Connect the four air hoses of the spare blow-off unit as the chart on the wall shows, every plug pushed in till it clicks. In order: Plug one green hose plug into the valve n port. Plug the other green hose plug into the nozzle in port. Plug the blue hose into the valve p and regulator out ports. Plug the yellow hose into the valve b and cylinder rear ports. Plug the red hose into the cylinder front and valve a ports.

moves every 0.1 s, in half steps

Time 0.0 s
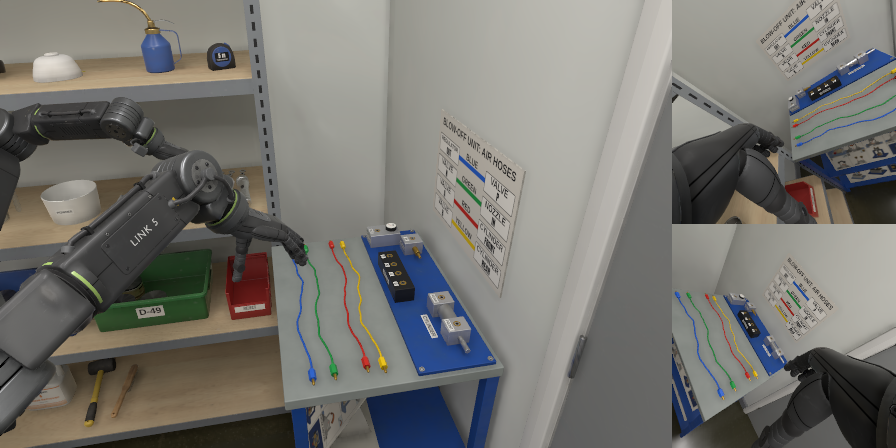C530 R471603396500600500584500554081t513490603i518589604m503590605r489590602l476588586e421576316 L409612493500600500416500446080t513510603i518411604m503410605r489410602l476412586e314579491

R498498499 L498498499
Lm500501500
Li498500500m500516499r500509501l500502501
Li497500500m500537488r500536496l502520506
Li496500500m501547468r502553473l505545497
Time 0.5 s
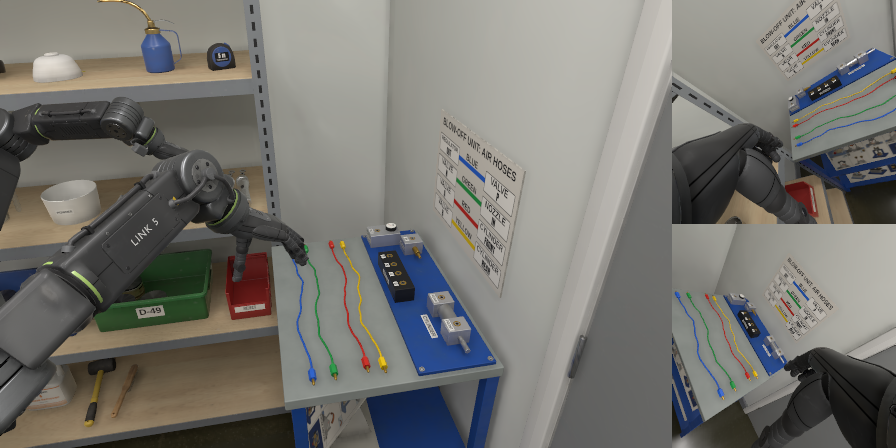C530 R471603396500600500584500554081t513490603i518589604m503590605r489590602l476588586e421576316 L409612493500600500416500446077t513510603i516411604m503429603r489424603l477418589e315579491

Li497500500m502535463r502543457l506551473
Lm501515474r502519463l503531461
Ll501510471
Lm500501495l501500489
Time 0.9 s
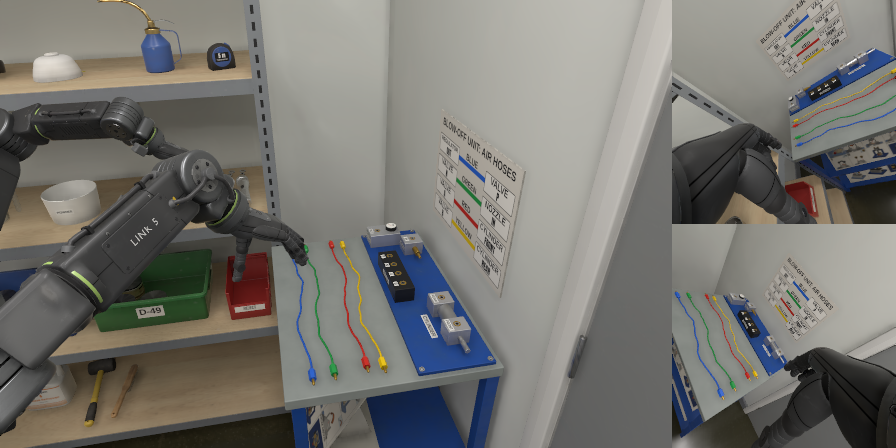C530 R471603396500600500584500554081t513490603i518589604m503590605r489590602l476588586e421576316 L409612493500600500416500446060t513511603i513411604m505464566r491467559l482468554e315579491

Lm500500496r500500496l501500495
Rm500499500 Lr500499497l500499497
Ri498500500m500484499r500491501l500498501
Ri496500500m500463488r500464495l502480506 Lr500500499l500500499
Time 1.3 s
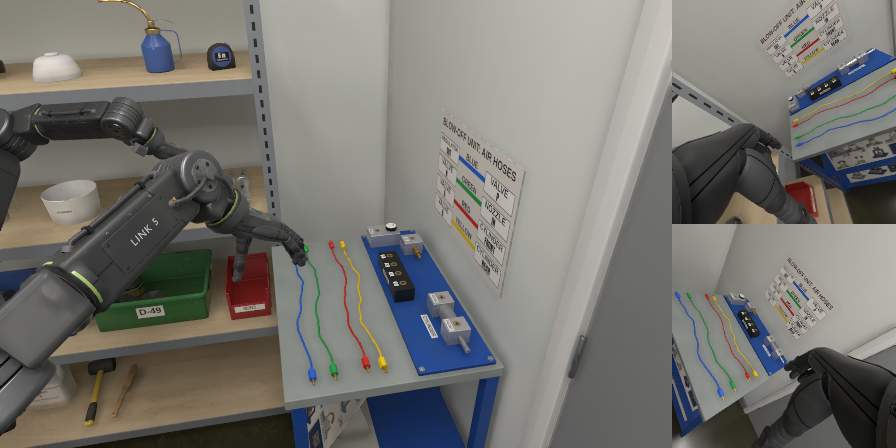C530 R471603396500600500584500554081t513490603i517589604m503579605r489584603l476586587e421576316 L409612493500600500416500446060t513511603i513411604m505463563r491466556l482467551e315579491

Ri496500500m501453468r502447473l505455497
Ri497500500m502465463r502458456l506449473
Rm501485474l503469461
Rl502491469
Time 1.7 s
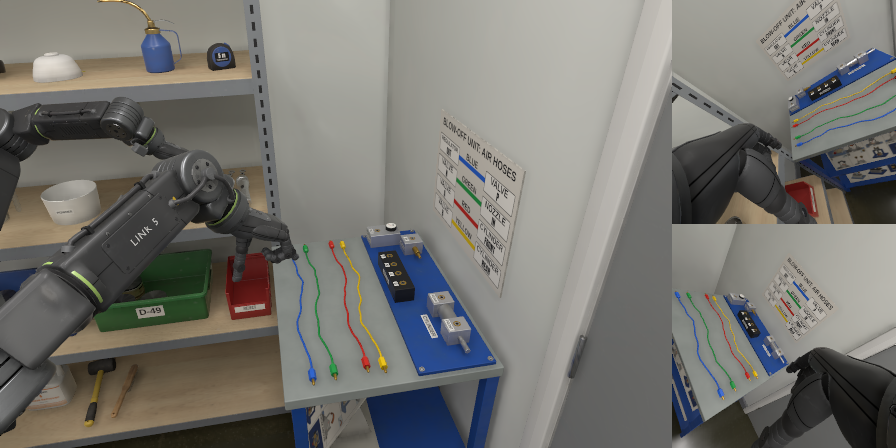C530 R471602396500600500584500554060t513490603i513589604m505537567r491534561l482532558e421576316 L409612493500600500416500446060t513511603i513411604m505463563r492466556l482467550e315579491

Rm500499495l500500489
Rm500500496r500500496l501500496
R496496498r500500498 L496496498
R496488498r500500498e502490501 L496488498e502490501
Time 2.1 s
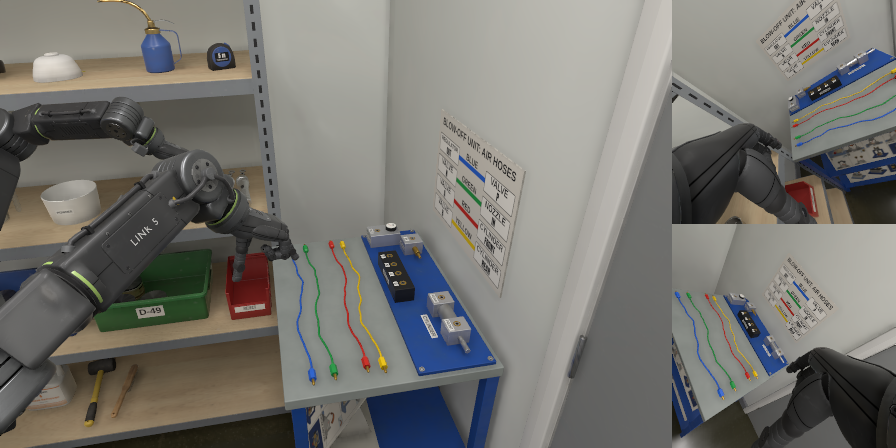C530 R471602396500600500584500554061t513489603i513589604m505536563r491533557l482533551e421576316 L409612493500600500416500446060t513511603i513411604m505463563r492466556l482467550e315579491

R496476498r500500499l500500499e502478501 L496476498e502478501
R498462499e502462501 L498462499e502462501
R498450499r500500499e501450503 L498450499e503450499
R498438499e500442504 L498438499e503444499
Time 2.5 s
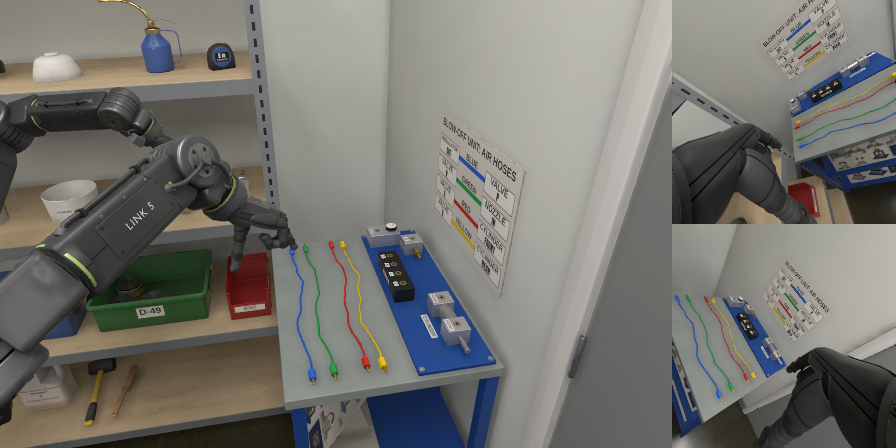C530 R471596396500600500584500554061t513489603i513589604m505537563r491533556l482533550e421571316 L409606493500600500416500446060t513511603i513411604m505463563r492466556l482467550e314574491

R498430499e499438506 L498430499e504440497
R496432498e500440504 L498432499e503440499
R496436498e501440503 L498436499e503442499
R496440498e501442503 L496440498e503442499
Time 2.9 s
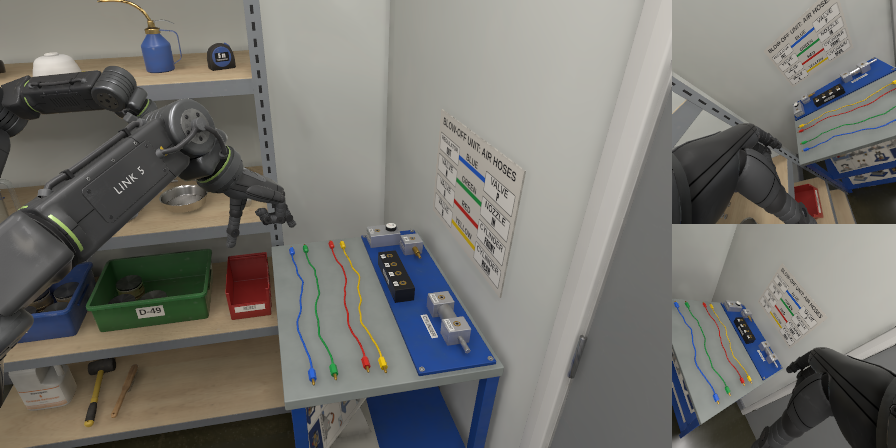C530 R471586396500600500584500554061t513489603i513589604m505537563r491533556l482533550e421562317 L409596493500600500416500446060t513511603i513411604m505463563r492466556l482467550e315564491

R498440499e501442503 L496440498e503444499
R498442499e501444503 L496442498e502444501
R498442499e501444503 L498442499e503444499
R498444499e501446503 L498444499e504444500
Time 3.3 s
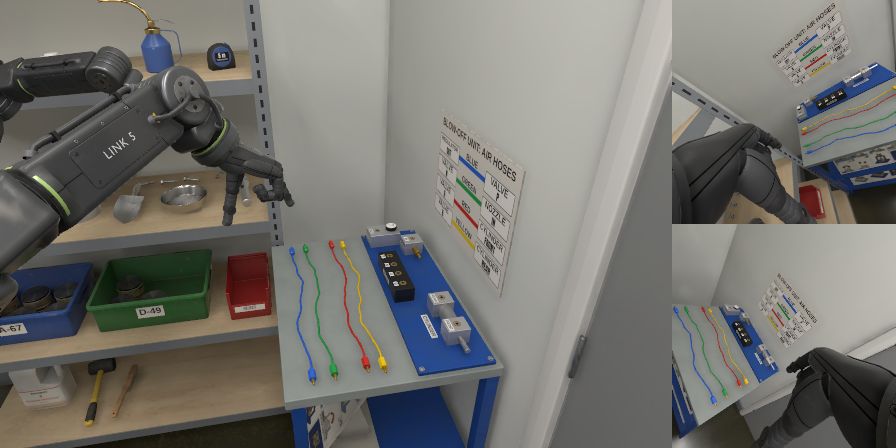C530 R471577396500600500584500554061t513489603i513589604m505537563r491533556l482533550e421553317 L409587493500600500416500446060t513511603i513411604m505463563r492466556l482467550e315555491

R498446499e502446501 L498446499e504446502
R496444498e502444501 L498444499e504444502
R496440498e501442503 L498440499e502442501
R496440498e501442503 L496440498e503442499
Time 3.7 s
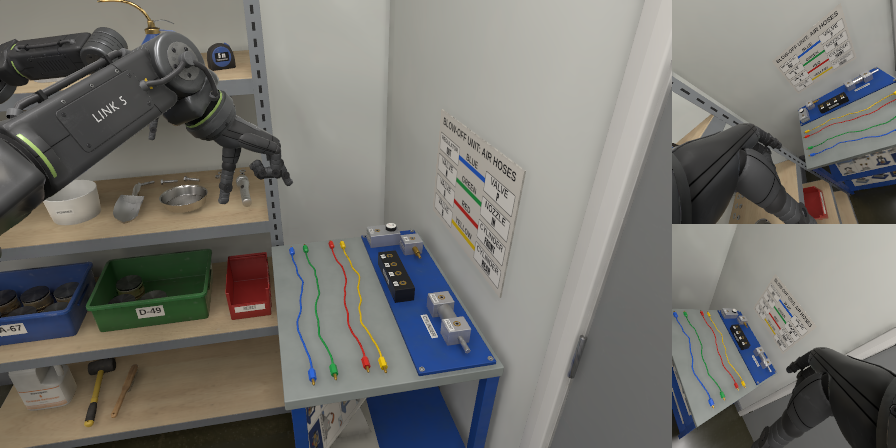C530 R471568396500600500584500554061t513489603i513589604m505537563r491533556l482533550e421544317 L409578493500600500416500446060t513511603i513411604m505463563r492466556l482467550e315547491

R498442499e501444503 L496442498e503444499
R498446499e501446503 L496446498e502446501
R498444499e501446503 L498444499e504446500
R498446499e502446501 L498446499e504446502
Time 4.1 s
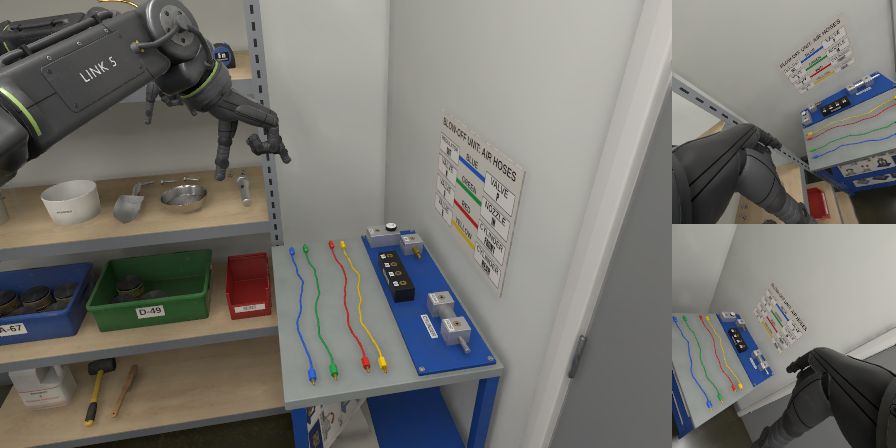C530 R471559396500600500584500554061t513489603i513589604m505537563r491533556l482533550e421535317 L409569493500600500416500446060t513511603i513411604m505463563r492466556l482467550e315538491

R496446498e502444501 L499446497e504444502
R496450498e503444499 L497450496e502444501
R496458498e503450499 L496458498e501448503
R496468498e504464500 L496468498e501462503
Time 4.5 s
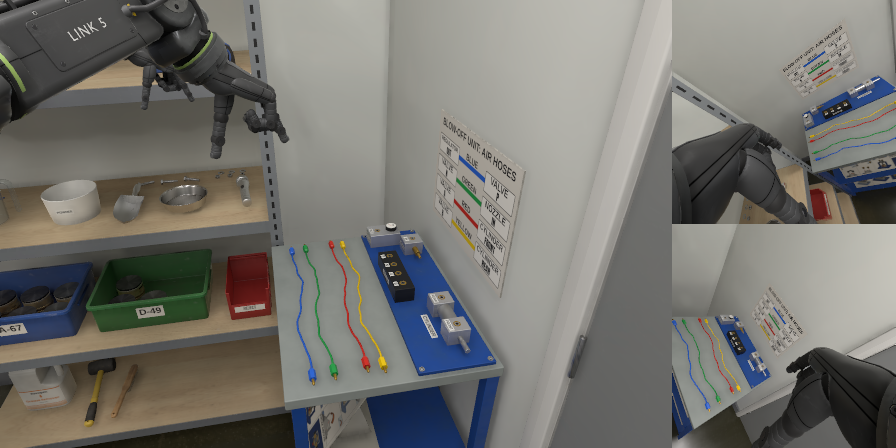C530 R471552396500600500584500554061t513489603i513589604m505537563r491533556l482533550e421526316 L409562493500600500416500446060t513511603i513411604m505463563r492466556l482467550e315529491

R498482499
hold
hold
hold
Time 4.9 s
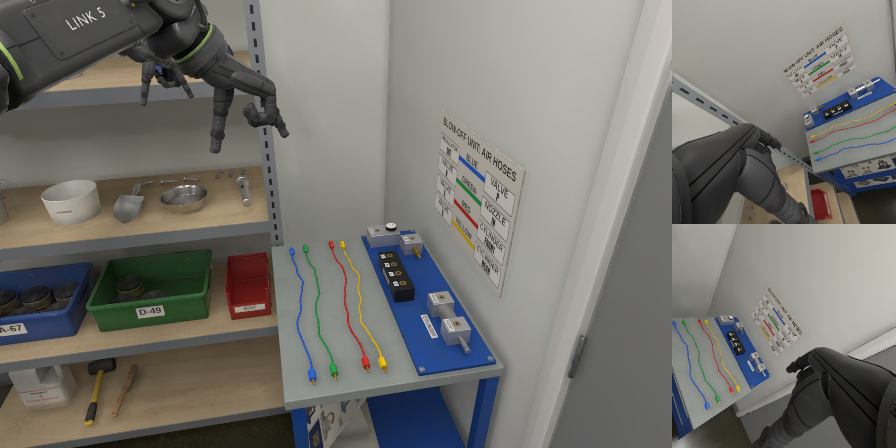C530 R471551396500600500584500554061t513489603i513589604m505537563r491533556l482533550e421524316 L409560493500600500416500446060t513511603i513411604m505463563r492466556l482467550e314527491

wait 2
L498500499
L502506496502504501500
L507518490503508504500
L514532485506514505500e524516509
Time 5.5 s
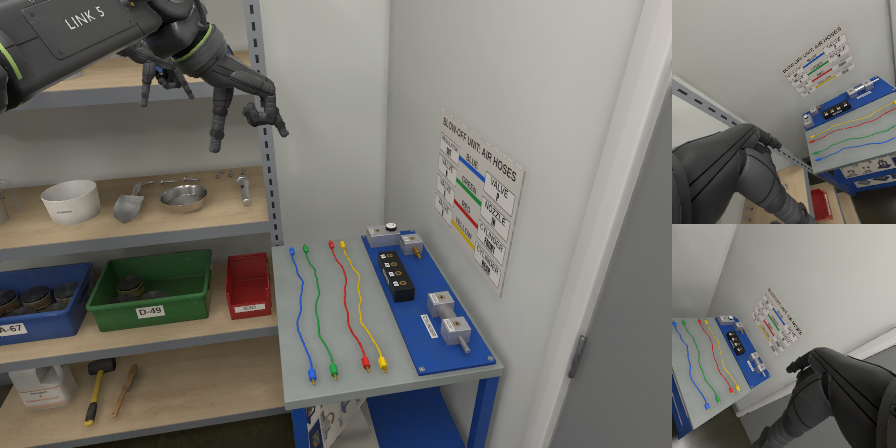C530 R471550396500600500584500554061t513489603i513589604m505537563r491533556l482533550e421524316 L410561492499600501415500447060t513511603i513411604m505463563r492466556l482467550e315527492

L520546476507520508500e534526516
L526560468509526509500e543536521
L532574460511532510500e551544522
L535586450511538510500e559556526
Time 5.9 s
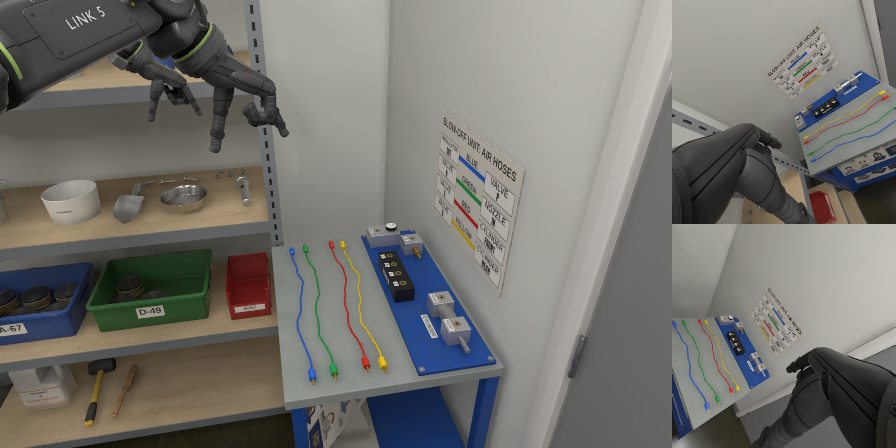C530 R471550396500600500584500554061t513489603i513589604m505537563r491533556l482533550e421524316 L414570488495600506409498458060t513511603i513411604m505463563r492466556l482467550e321531494

L537596440512542508500e562570528
L537604431513548506500e566582529
L534610423512552503500e567596527
L532612415509554500500e562610528
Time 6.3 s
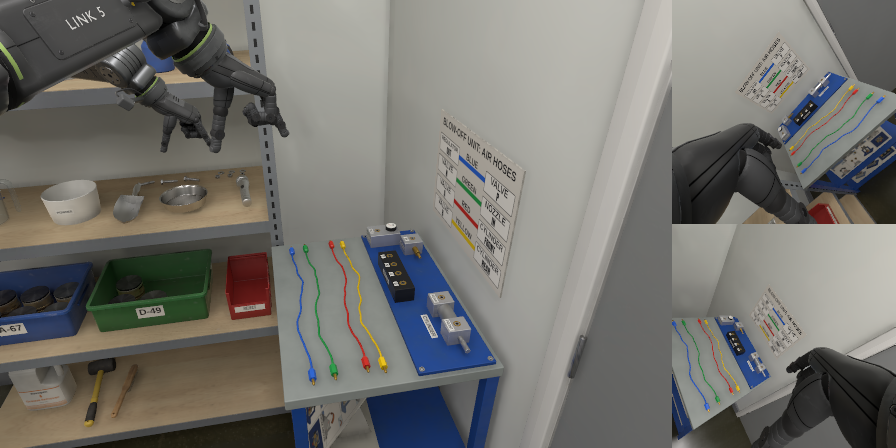C530 R471550396500600500584500554061t513489603i513589604m505537563r491533556l482533550e421524316 L420586479492599514402495481060t513511603i513411604m505463563r492466556l482467550e331543499

L526612408504556495500e558624523
L520608403502556492500e551636518
L514600402500554487500e540648513
Re503502504 L508592404497550479500e528660507
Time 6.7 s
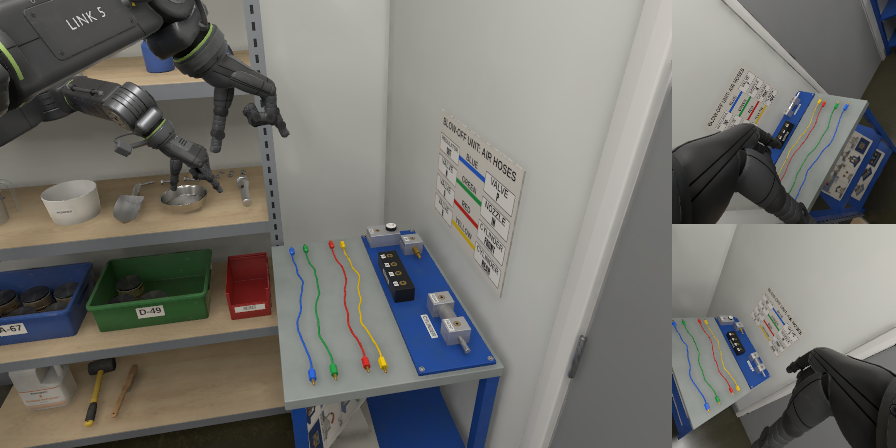C530 R471550396500600500584500554061t513489603i513589604m505537563r491533556l482533550e421524316 L424601466499598518400497508060t513511603i513411604m505463563r492466556l482467550e339563502

L503580410495544473500e512666499
L498570421492536470500e496672489
L493558437493528468500e482674478
L488550452492520465500e467672467
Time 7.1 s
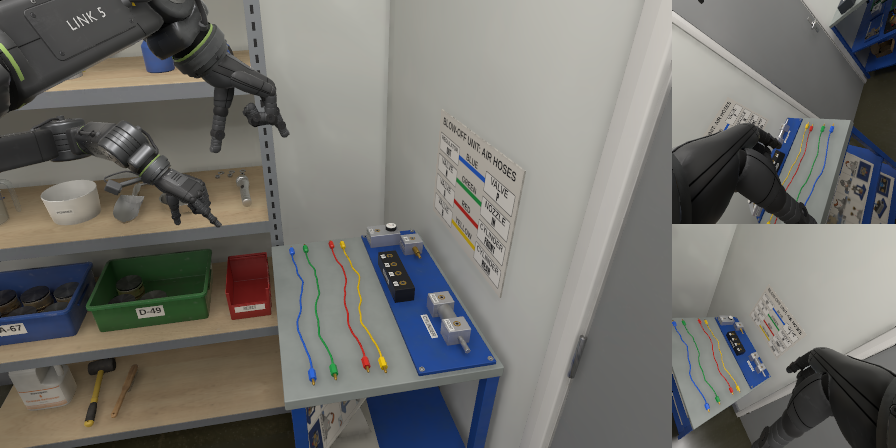C530 R471550396500600500584500554061t513489603i513589604m505537563r491533556l482533550e421524316 L426615451518597514406513533060t513511603i513411604m505463563r492466556l482467550e340589501

L483540472495510464500e451666459
L482534491495498464500e441658447
L487526514497482465500e442652432
L493522537497466470500e446646414
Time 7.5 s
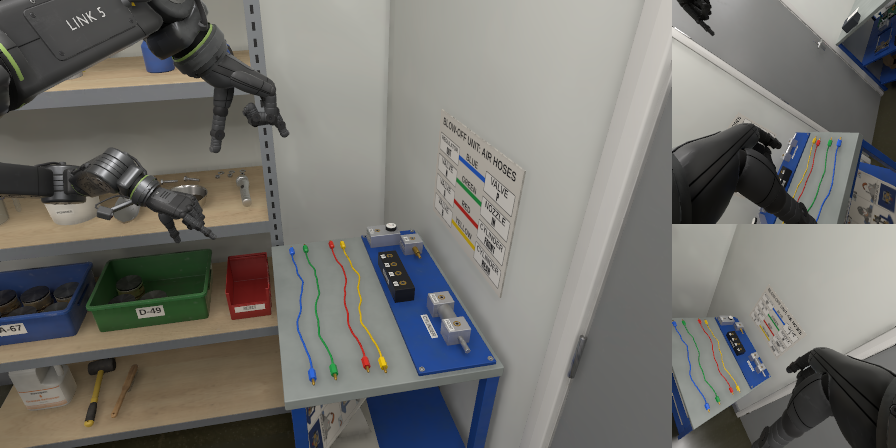C530 R471550396500600500584500554061t513489603i513589604m505537563r491533556l482533550e421524316 L425621448537592511411531534060t513511603i513411604m505463563r492466556l482467550e333614494

L492526563496450476500e447640397
L481536586494438484500e444630385
L462552604495430493500e439614378
L441566614495426502500e434598378
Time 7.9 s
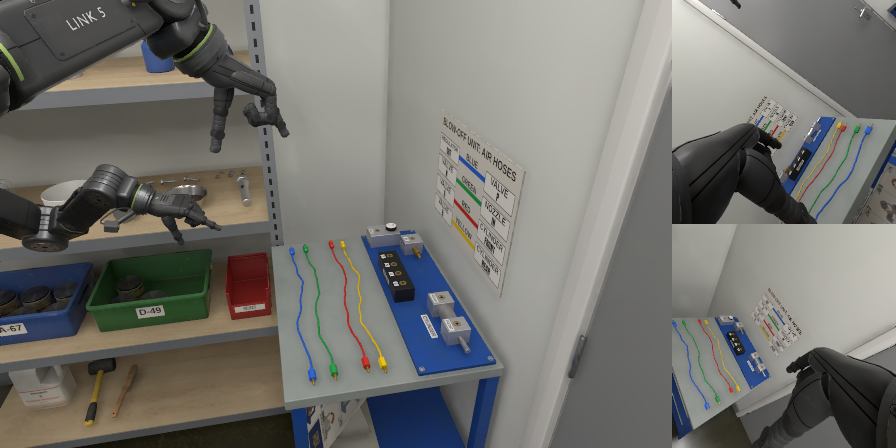C530 R471550396500600500584500554061t513489603i513589604m505537563r491533556l482533550e421524316 L423625459542589519409541507060t513511603i513411604m505463563r492466556l482467550e324635477

L423578614496426509500e434580379
L408584609498428514500e435564387
L399586596498434519500e438548397
L397580581499442521500e444534409
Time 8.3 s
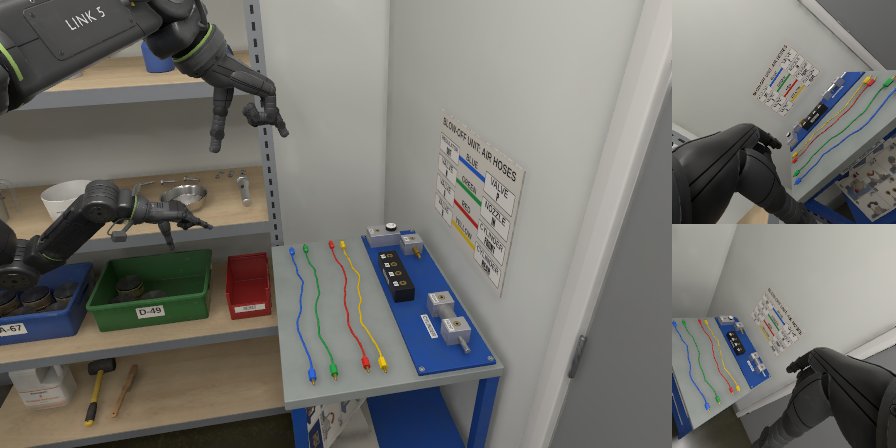C530 R471550396500600500584500554061t513489603i513589604m505537563r491533556l482533550e421524316 L410638477528591530411536471060t513511603i513411604m505463563r492466556l482467550e313646460

L402572566499450521500e453524422
L414558550499460520500e463516438
L433544534501470516500e473512454
L455526520502480510500e485506471
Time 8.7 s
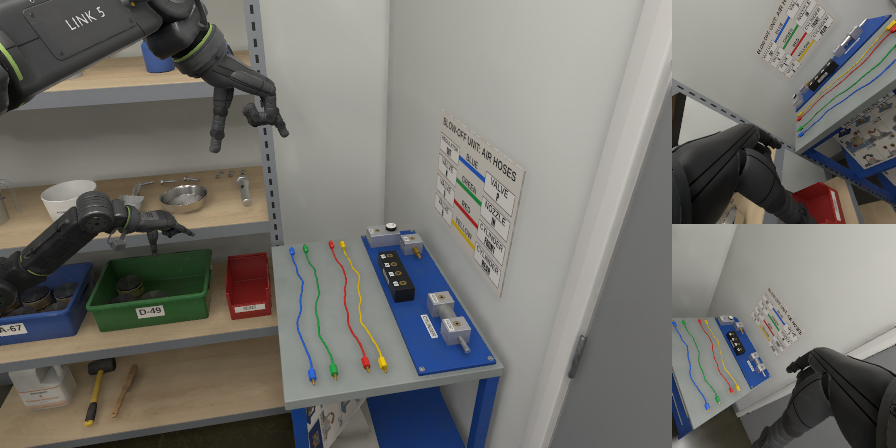C530 R471550396500600500584500554061t513489603i513589604m505537563r491533556l482533550e421524316 L395648486511594533417527451060t513511603i513411604m505463563r492466556l482467550e306649449

L477514511e494504484
hold
hold
hold
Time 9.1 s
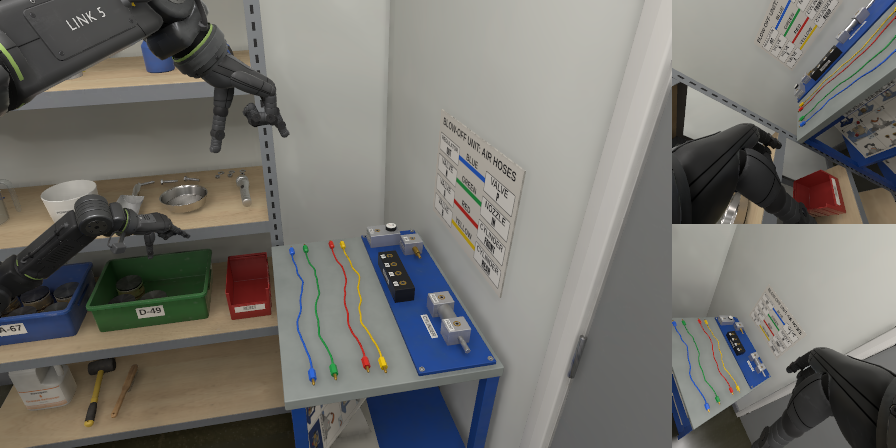C530 R471550396500600500584500554061t513489603i513589604m505537563r491533556l482533550e421524316 L392650487507594534419525447060t513511603i513411604m505463563r492466556l482467550e305649447

hold
hold
hold
L496498498
hold
hold
L496498500
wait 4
R500506491500502500500
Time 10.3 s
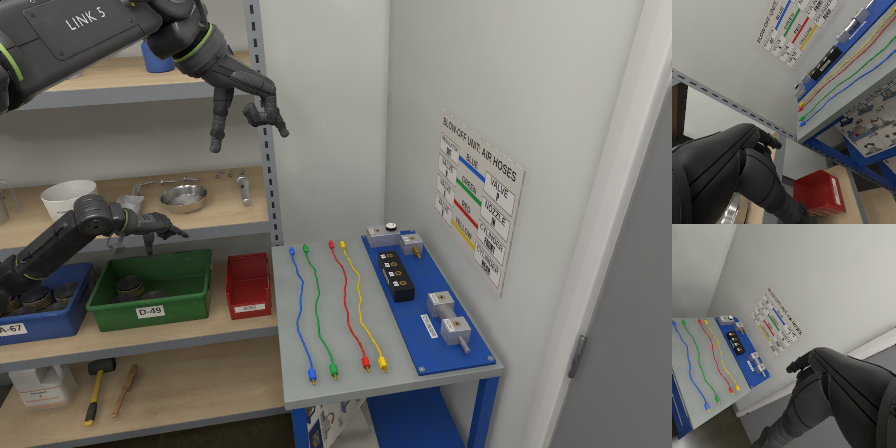C530 R471550396500600500584500554061t513489603i513589604m505537563r491533556l482533550e421524316 L392650487507594534419525447060t513511603i513411604m505463563r492466556l482467550e305649447

R507522477498506504500
R518550453497512507500
R526582426494518513500
R528618400493526519500
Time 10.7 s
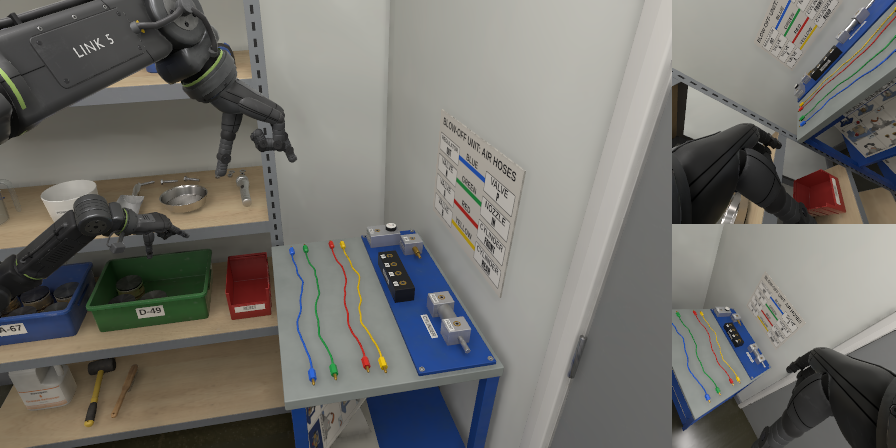C530 R474559389495600498587505548061t513489603i513589604m505537563r491533556l482533550e422527312 L392650488507594534419525447060t513511603i513411604m505463563r492466556l482467550e305649447

R523656378490530526500
R507694364489534532500
R481726358488534539500
R448748364490530544500
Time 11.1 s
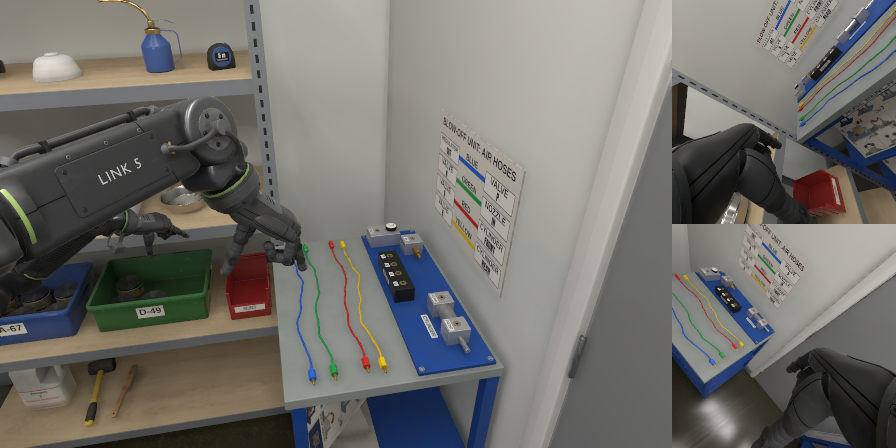C530 R475590367477597495592523531061t513489603i513589604m505537563r491533556l482533550e423541299 L392650487507594534419525447060t513511603i513411604m505463563r492466556l482467550e305649447

R416758378492524545500
R396750402494514539500
R396728430499500526500
R411698460503488508500e444688445
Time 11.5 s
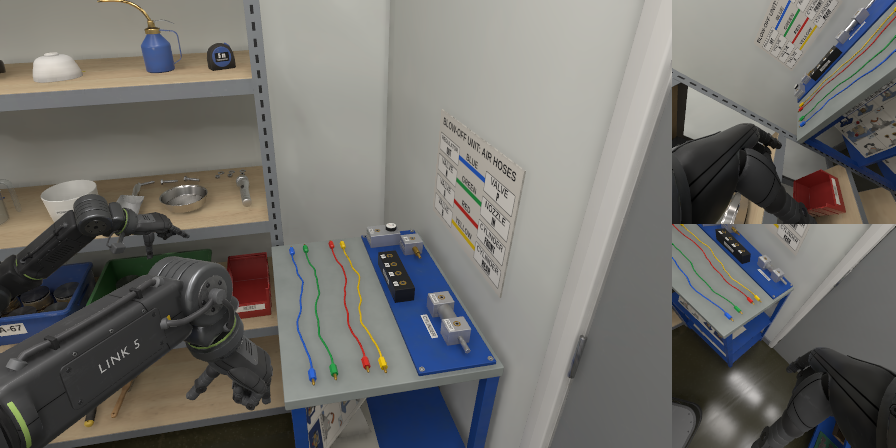C530 R461628351459591495588541524061t513489603i513589604m505537563r491533556l482533550e419567285 L392650487507594534419525447060t513511603i513411604m505463563r492466556l482467550e305649447

R437668488506478487500e436696467
R463640513505472471500e431702491
R482618538504468460500e428704521
R491598560503468453500e426702549
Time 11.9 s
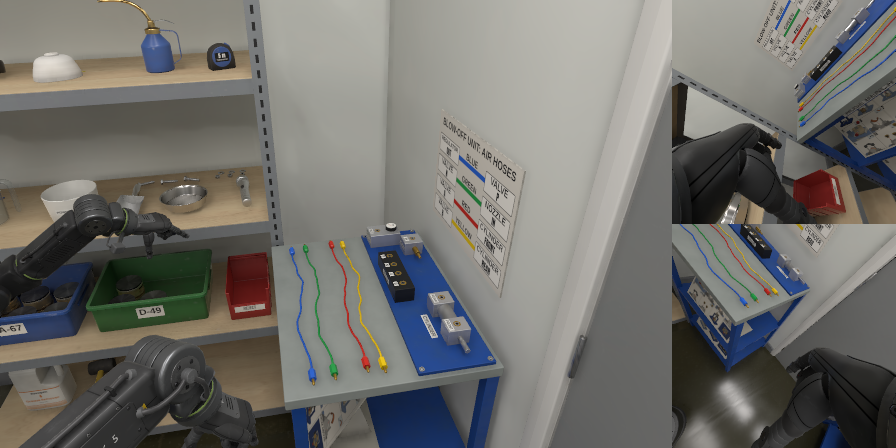C530 R456652352472596493588528538061t513489603i513589604m505537563r491533556l482533550e409598281 L392650487507594534419525447060t513511603i513411604m505463563r492466556l482467550e305649447

R494576582502472450500e424692575
R493554599502476450500e426678595
R492530609502480450500e426658613
R489508615501484452500e430638624
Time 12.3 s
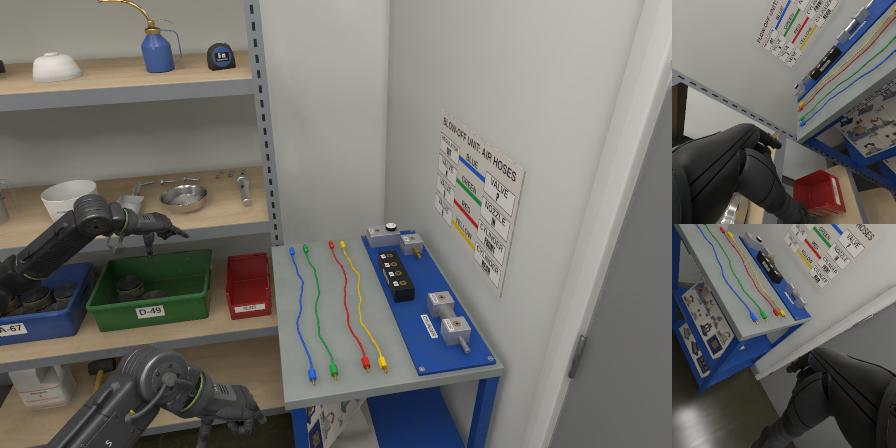C530 R456661367499600493586505550061t513489603i513589604m505537563r491533556l482533550e398627294 L392650487507594534419525447060t513511603i513411604m505463563r492466556l482467550e305649447

R489490612500490453500e433616630
R487474605498494457500e440594631
R487464596498496462500e447574625
R489458583499498469500e455556613
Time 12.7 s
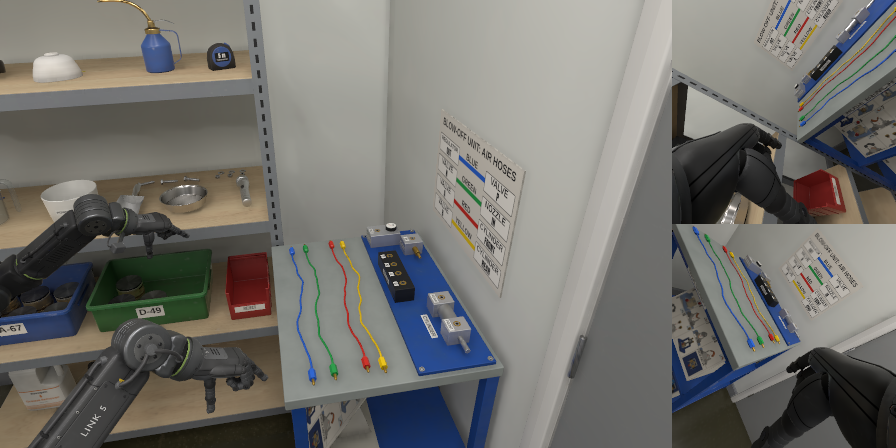C530 R454657384521597493583486554061t513489603i513589604m505537563r491533556l482533550e388643314 L392650487507594534419525447060t513511603i513411604m505463563r492466556l482467550e305649447

R490458568500500473500e461540599
R490460553501502480500e467528582
R491468538501502485500e477518562
R493478523501502489500e485510541
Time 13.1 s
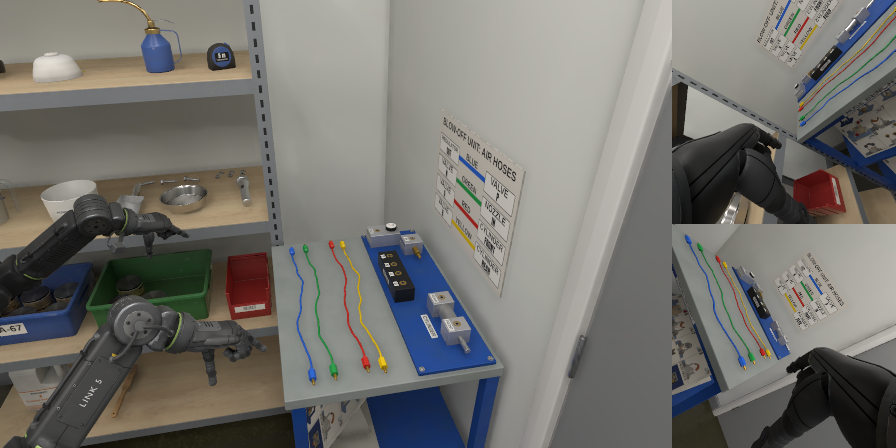C530 R453651392532595493581477553061t513489603i513589604m505537563r491533556l482533550e382649328 L392650488507594534419525447060t513511603i513411604m505463563r492466556l482467550e305649447

hold
R497494505
hold
R498498499
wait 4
R496498498
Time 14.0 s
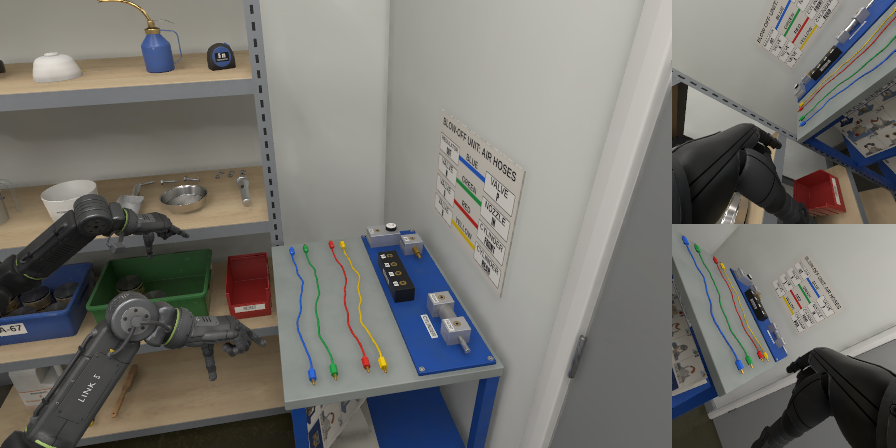C530 R453650393534594493581475553061t513489603i513589604m505537563r491533556l482533550e381650330 L392650487507594534419525447060t513511603i513411604m505463563r492466556l482467550e305649447

hold
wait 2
E501502
E507517
E518540
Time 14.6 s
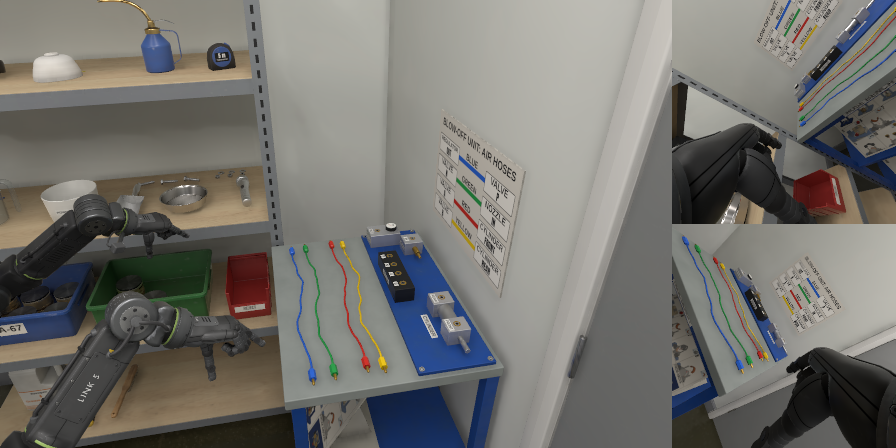C530 R453650393534594493581475553061t513489603i513589604m505537563r491533556l482533550e381650330 L392650487507594534419525447060t513511603i513411604m505463563r492466556l482467550e305649447

E526559
E525558
E517540
hold
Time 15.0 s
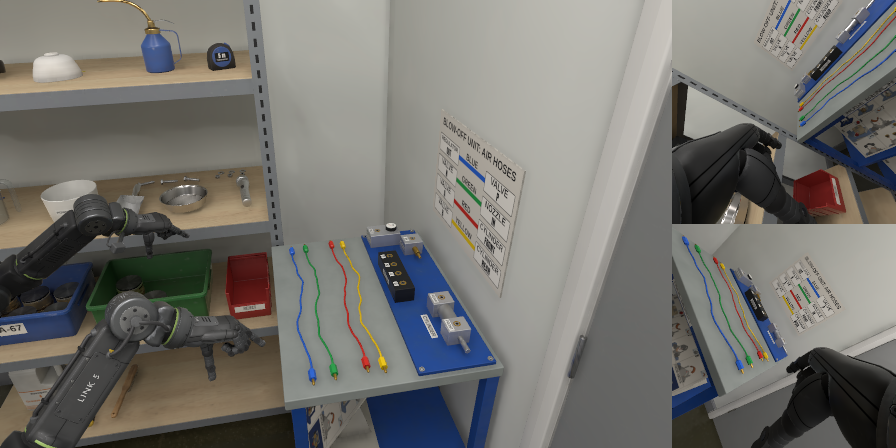C530 R453650393534594493581475553061t513489603i513589604m505537563r491533556l482533550e381650330 L392650487507594534419525447060t513511603i513411604m505463563r492466556l482467550e305649447

hold
hold
hold
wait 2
R498512499t500504501i500497501 L498510499t500496501i500504501
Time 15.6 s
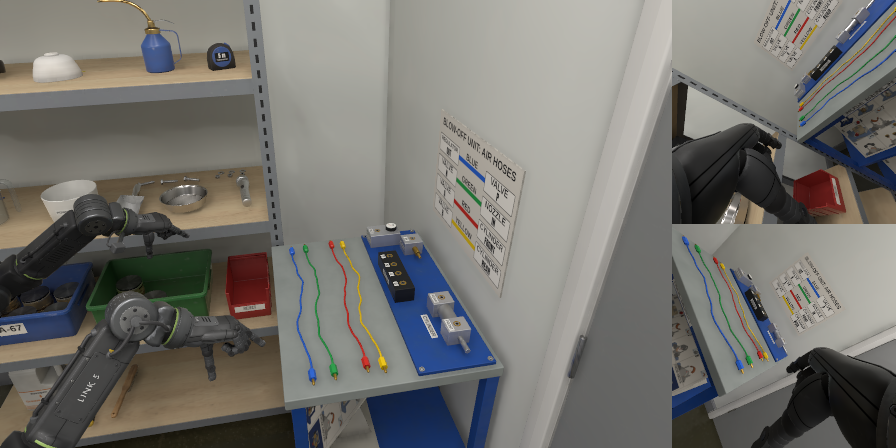C530 R453650393534594493581475553060t513490603i513589604m505537563r491533556l482533550e381650330 L392650487507594534419525447060t513510603i513411604m505463563r492466556l482467550e305649447

R497524498t500509501i500491501 L499524497499500502500t500491501i500509501
R497534498t500511501i500489501 L499534497t500489501i500512501
R498534496t500513500i500487500 L499536497t500487500i500511500
R499524497t500512500i500488500 L497526498t500488500i500510500
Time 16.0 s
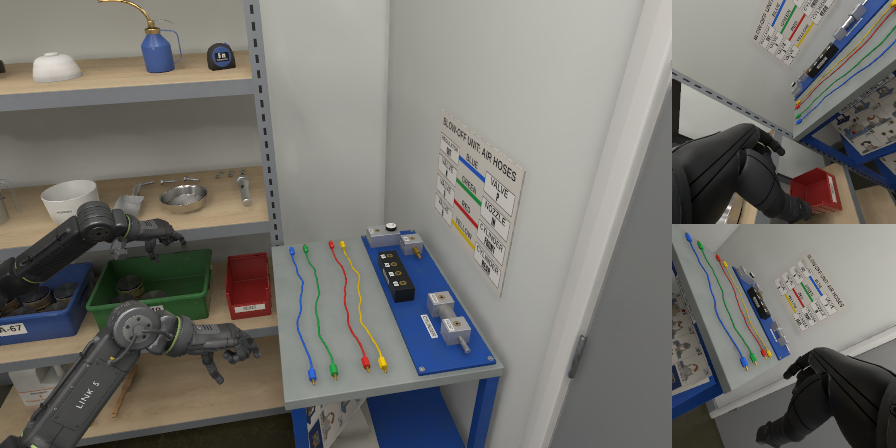C530 R453655393534594493581475553039t513504605i513574605m505537563r491533556l482533550e379650329 L392655487506594534419524447039t513496605i513426606m505463563r492466556l482467550e304650446

Rt500512500i500487500 Lt500488500i500511500
Rt500513500i500488500 Lt500487500i500511500
Rt501513499i501488499m500500499r500501499l500500499 Lt500499500i500501500
R498500499t500498500i500499500m501500500r500501500l501500500 Lt501487498i501513498m500500499r500500499l500500499
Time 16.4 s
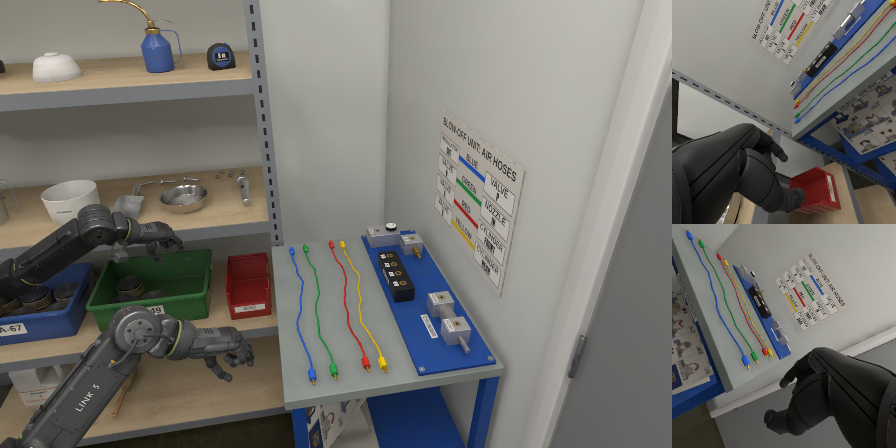C530 R453656393534594493581475553017t513519604i513559605m505536562r491534555l482533550e378650328 L392656487506594534419524447024t513486605i513435606m505464562r492466556l482467550e303650445

Rt499500500i500499500l501500500 Lt500501500i500503500m501500500r500499500l501500500
Rt500509498i500491498m500500499r500500499 Lt499497500i499503500r500499500
Rt500501500i500499500m499500500r500499500 Lt500487498i501513497m500500499r500500499 B504502498
Rt500507499i500495499 Lt500499500i499500500m499500500r500501500 B512506493
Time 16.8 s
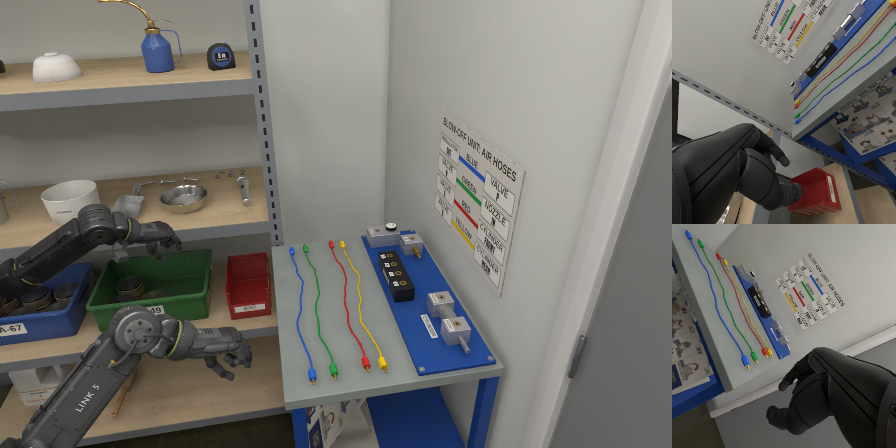C530 R453656393534594493581475553012t513521604i513555604m505536562r492534555l483533550e378650329 L392656487506594534419524447013t513480604i513443605m506464562r492466555l483467550e303650445

Rt499497501i499505501m500500501 Lt500502500 B521512487
Rt500498501 Lm500500501r500500501 B530516482
Rr500501500 B538520478
Rt500499500 Li500499500 B546524474
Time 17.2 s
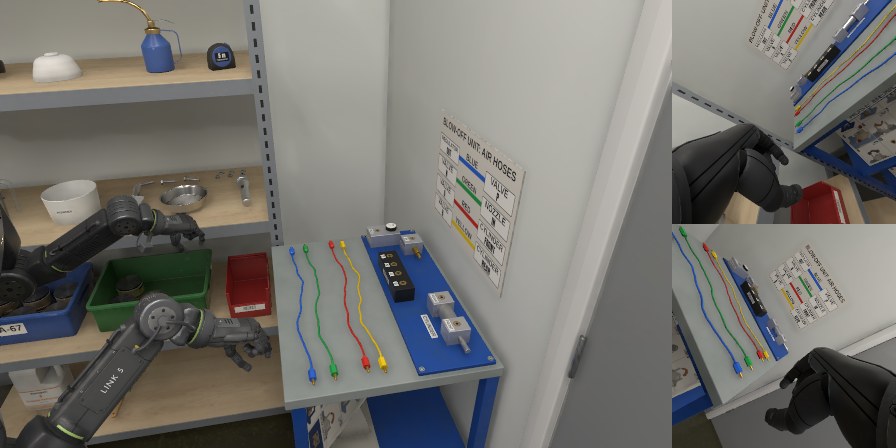C530 R462656400533594491584475548017t513519605i513560605m505536562r492534556l483533550e382650338 L406656497508594533416524452016t512481604i512440605m505464562r492466556l483467550e313650458

B551527470
B556529467
B559530465
B561531464
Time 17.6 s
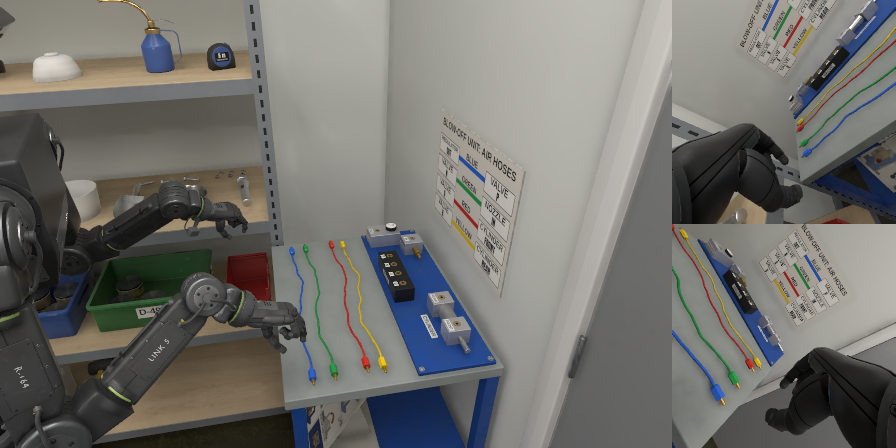C530 R478656410532594487589475539017t512519604i513560605m505536562r492534556l483533550e392650356 L432656513511594532411524461017t512481604i513440605m505464562r492466556l483467550e335650482

R500500500 B561531464
B560530465
B557529467
B552527469
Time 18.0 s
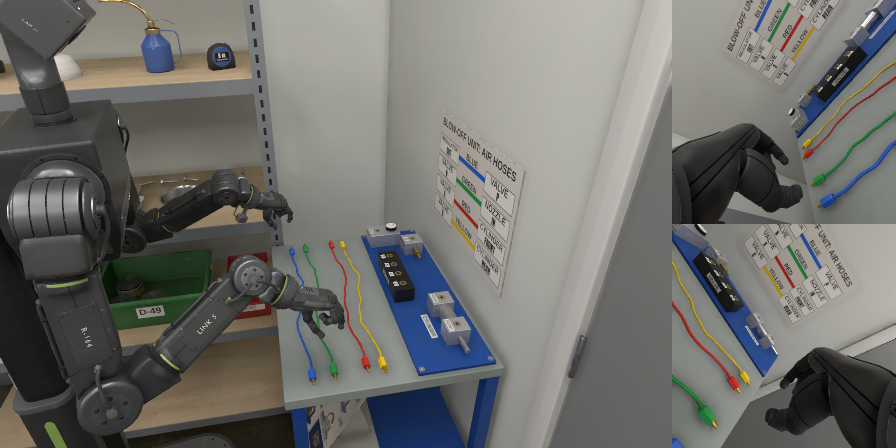C530 R496657419530594484592475530017t512519604i513560605m505536562r492534556l483533550e404650374 L461657526514594531408524470017t512481604i513440605m505464562r492466556l483467550e361650505

R497498497500500500500 B546524472
B540521477
B532517481
B523513486
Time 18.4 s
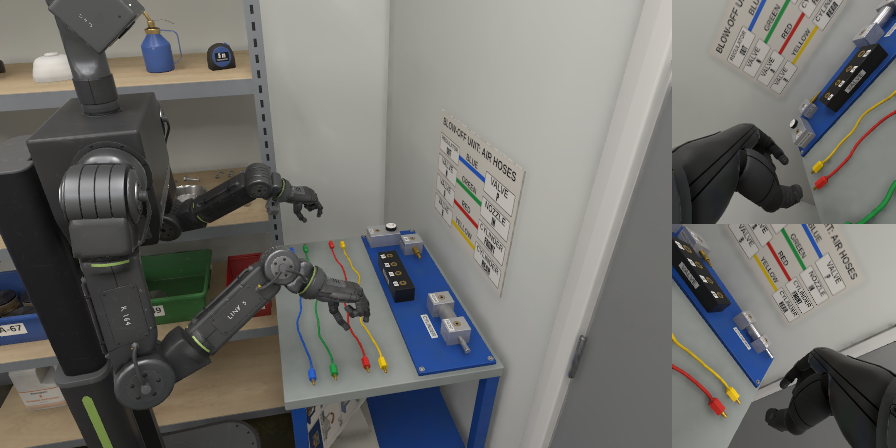C530 R507657423529594482594476524017t512519604i513560605m505536562r492534556l483533550e414650385 L480657532517594530406524476017t512481604i513440605m505464562r492466556l483467550e380650520

B514508492
hold
hold
L497498495
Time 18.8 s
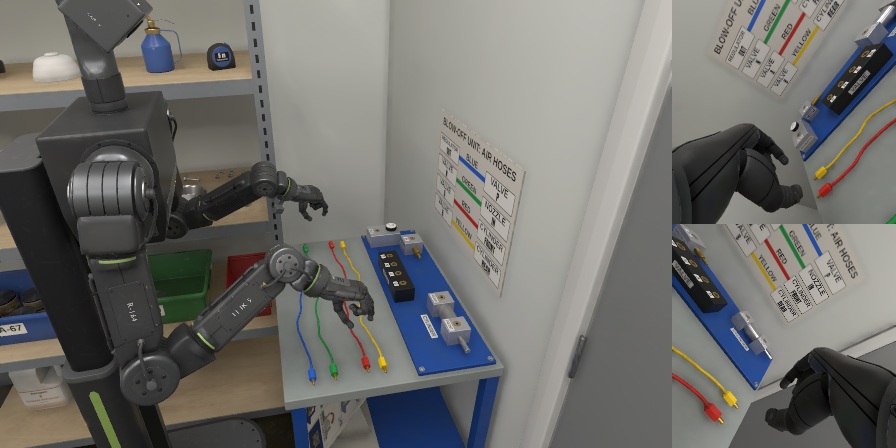C530 R508656423529594482594475523017t512519604i513560605m505536562r492534556l483533550e416650387 L482656532517594530406524477017t512481604i513440605m505464562r492466556l483467550e384650522

hold
hold
hold
hold
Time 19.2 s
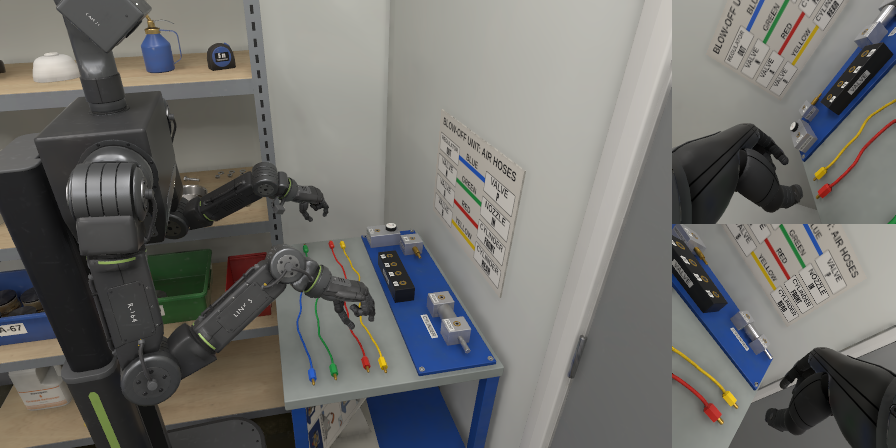C530 R509657424529594482594475523017t512519604i513560605m505536562r492534556l483533550e416650388 L482657533517594530406524477017t512481604i513440605m505464562r492466556l483467550e384650522

hold
hold
hold
hold
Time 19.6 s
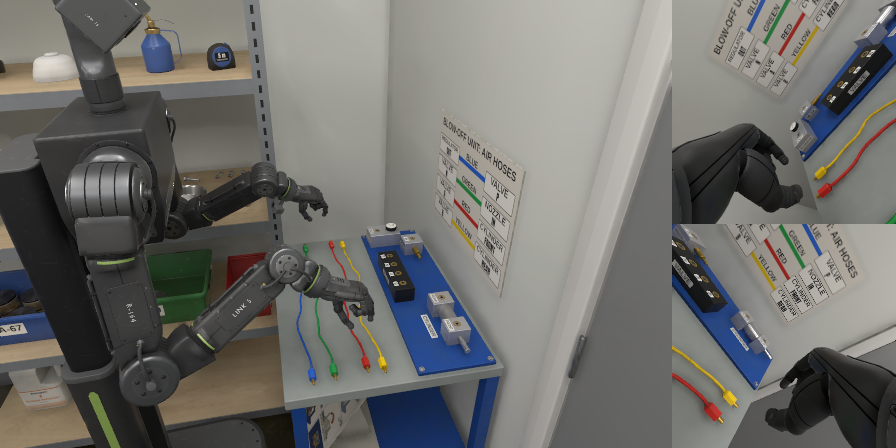C530 R508656423529594482594475523017t512519604i513560605m505536562r492534556l483533550e416650388 L482656532517594530406524477017t512481604i513440605m505464562r492466556l483467550e384650522

R498500500t500501500 Li500501500
R494504501496500501500t500502500i500499500 L496504501503500503500t500499500i500502500
R490512500489502504500t501514497i502487497m500500499r500500499l500500499 L491512502509500506500t501486497i502514496m500500499r500500498l500500499
R482526500480502506500t500502500i500499500m500501500r500499500l499500500 L486526507515500514500t500499500i500502500m500499500r500500499l499500500
